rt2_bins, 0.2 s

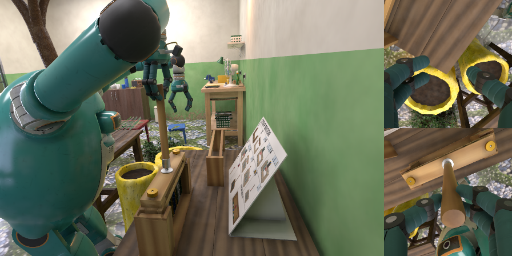R 334 -155 422, -2 -2 -100, -66 -75 3, 13, tips 0 -13 145, 12 18 146, -12 16 146. L 464 304 283, 0 -1 -100, -99 -16 0, 45, tips 0 32 145, 12 -30 147, -12 -31 147. Base. Camera 290 -819 504, 19 94 -28, 98 -21 -6

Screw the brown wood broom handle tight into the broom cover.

0 128 128 127 128 128 128 255 128 128 128 128 128 128 128 128 128 128 128 128 128 128 128 163 128 128 128 128 128 128 128 128 128 128 128 128
